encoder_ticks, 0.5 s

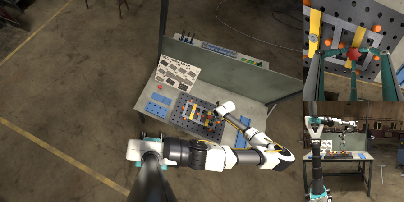R joints 27 90 -62 117 71 -59 152, 352 -515 928, 0 0 -100, -50 -87 0, 40, tips 0 -26 198, 23 14 199, -23 14 199. Torso joints 544. Base. Camera 27 -7 2043, 36 4 -93, 11 -99 -1
2350,3069,1341,3380,2860,1374,3783,40,0,-26,198,23,14,199,-23,14,199,544,0,0,2048

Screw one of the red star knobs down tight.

2350,3069,1341,3379,2860,1376,3783,61,0,-35,199,31,18,199,-32,19,199,544,0,0,2048
